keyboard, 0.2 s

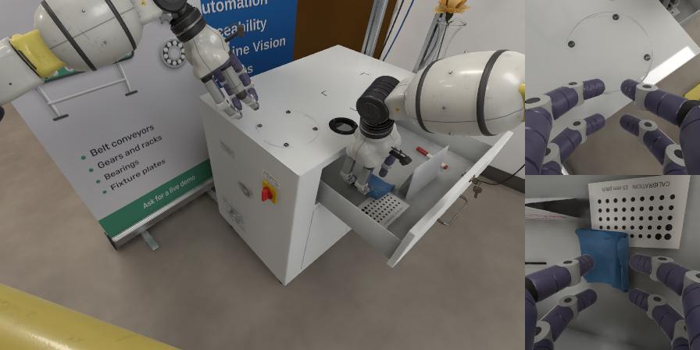R 358 663 656, 23 95 20, -74 30 -59, 50, tips 29 -38 234, 29 37 235, -29 37 234, -29 -38 234. L -55 446 746, 50 87 3, 7 -1 -100, 22, tips 30 24 234, 29 -24 235, -29 -24 235, -29 24 235. Camera 1397, 0 71 70, 100 0 0

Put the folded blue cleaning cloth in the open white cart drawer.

R> d1 L> d1
